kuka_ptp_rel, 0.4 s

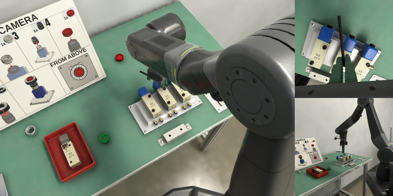R joints -46 32 89 0 59 -27, 432 294 938, 0 -1 -100, 96 -28 0, 4. Torso joints 421. Base. Camera 25 233 1594, 46 12 -88, 25 -97 -1

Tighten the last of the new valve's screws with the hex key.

PTP_REL {A1 0.09, A2 0.12, A3 -0.05, A4 0.18, A5 -0.10, A6 -0.88}
GRIP(0.4)
